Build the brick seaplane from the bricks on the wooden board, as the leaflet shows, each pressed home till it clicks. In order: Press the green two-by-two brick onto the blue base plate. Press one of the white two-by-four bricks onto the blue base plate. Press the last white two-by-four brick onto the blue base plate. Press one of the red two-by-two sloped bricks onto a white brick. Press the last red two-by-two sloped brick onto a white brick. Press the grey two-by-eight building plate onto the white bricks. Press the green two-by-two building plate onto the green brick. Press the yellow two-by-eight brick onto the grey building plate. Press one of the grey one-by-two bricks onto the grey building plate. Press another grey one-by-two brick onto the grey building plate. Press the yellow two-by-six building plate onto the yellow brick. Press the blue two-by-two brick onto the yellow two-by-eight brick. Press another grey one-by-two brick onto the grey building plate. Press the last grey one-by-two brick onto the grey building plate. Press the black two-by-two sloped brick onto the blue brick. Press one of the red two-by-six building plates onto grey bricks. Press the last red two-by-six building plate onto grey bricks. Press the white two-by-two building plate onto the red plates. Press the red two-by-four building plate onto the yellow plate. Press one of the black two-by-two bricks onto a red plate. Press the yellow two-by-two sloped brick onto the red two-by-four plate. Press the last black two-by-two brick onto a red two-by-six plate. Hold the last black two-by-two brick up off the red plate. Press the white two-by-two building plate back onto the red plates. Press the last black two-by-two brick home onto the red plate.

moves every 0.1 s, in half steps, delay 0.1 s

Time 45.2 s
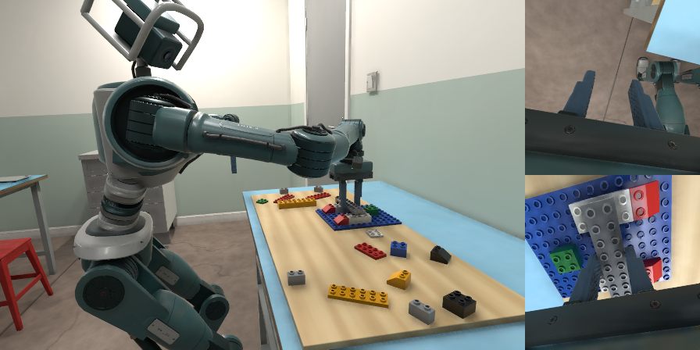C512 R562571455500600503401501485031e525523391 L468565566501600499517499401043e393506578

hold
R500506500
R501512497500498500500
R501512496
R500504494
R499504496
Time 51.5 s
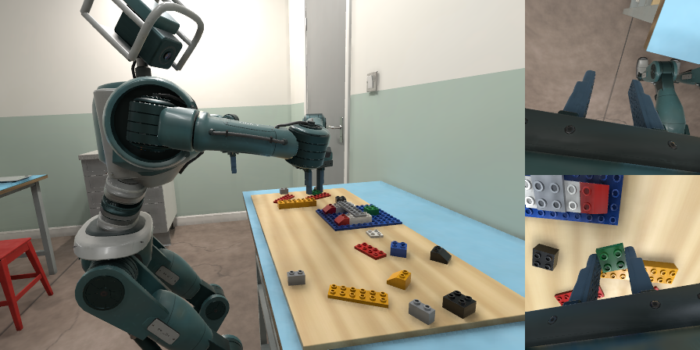C512 R543566475499600503410501455031e525521404 L468565566501600499517499401043e393506578

R609504442500528500500
R603508444499526498500
R588510453499522498500
R569512466499516498500
R544514479499510498500
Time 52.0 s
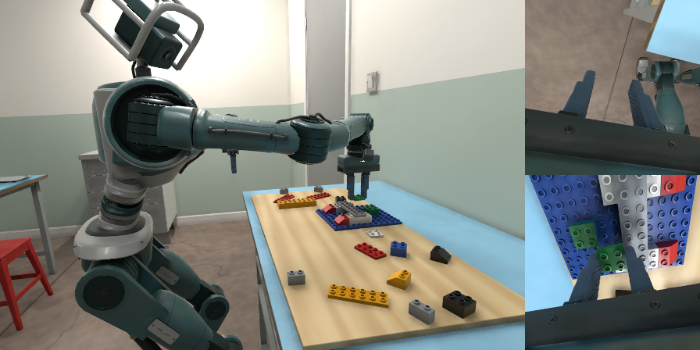C512 R571568460499600503402500479031e526518402 L468565566501600500517499401043e393506578

R523512488499506498500
R509508495
hold
hold
R501500502
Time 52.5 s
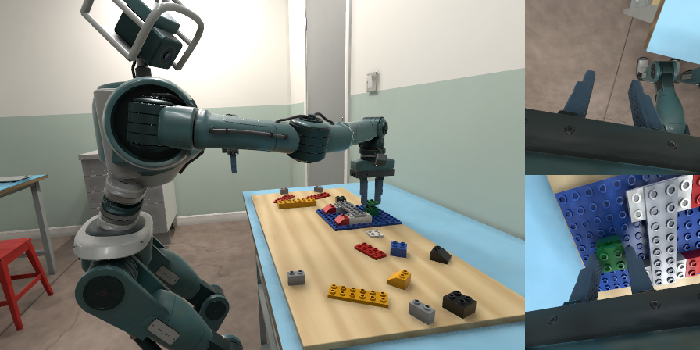C512 R578570456500600502401501485031e526518404 L468565566501600499517499401043e393506578

hold
hold
R500508500
R500516500
R503514501
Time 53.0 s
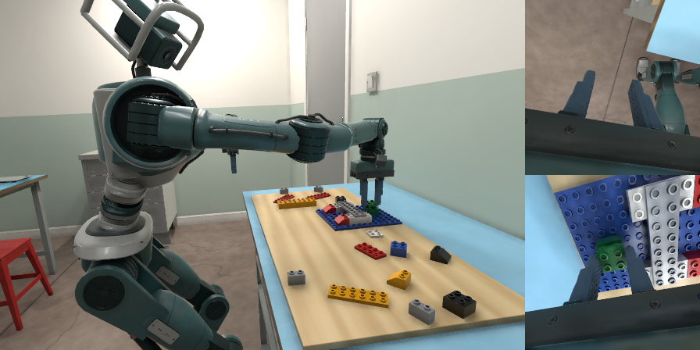C512 R578572456500600502401501485031e526518404 L468565566501600499517499401043e393506578

R504506501
R504504499
R501504497
R500504500
R501504504
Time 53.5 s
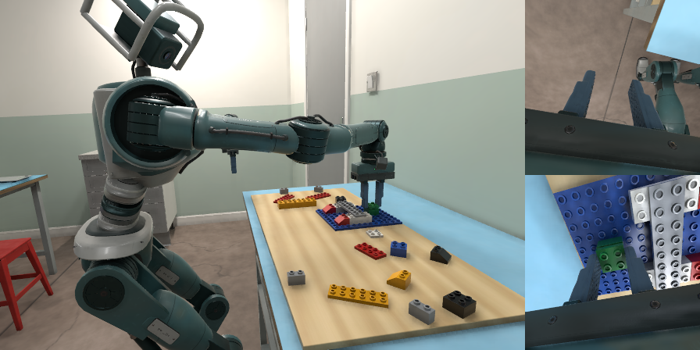C512 R579573457500600503401501484031e526519405 L468565566501600499517499401043e393506578

hold
R500506500
R499516498
R497526499
R497526499
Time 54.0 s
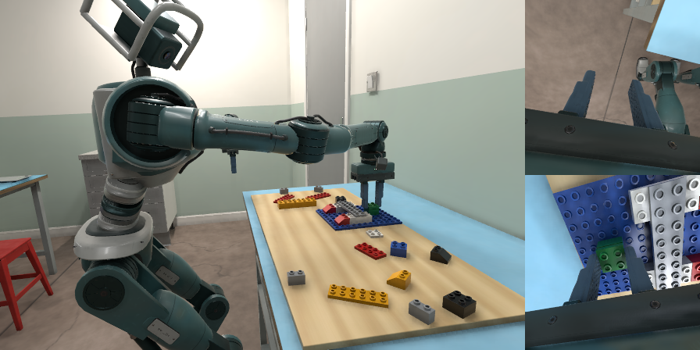C512 R579573457501600503401501484031e525519405 L467565566501600499517499401043e393506578

hold
hold
R499512498
R499502498501500502515
R499500498500500500511
hold
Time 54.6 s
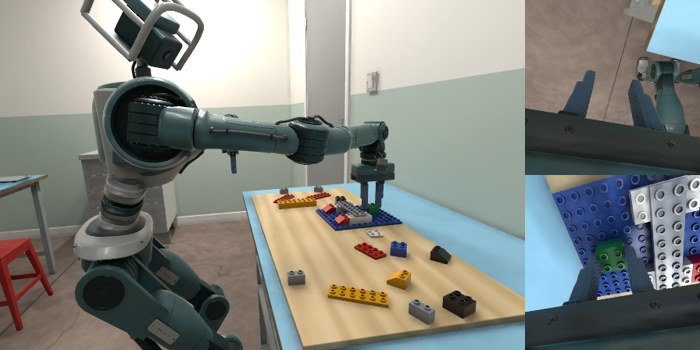C512 R579574457500600503401501484036e525519405 L468565566501600499517499401043e393506578

hold
R498496501
R494482502500496500500
R487466506500488500500
R467468522500470500500
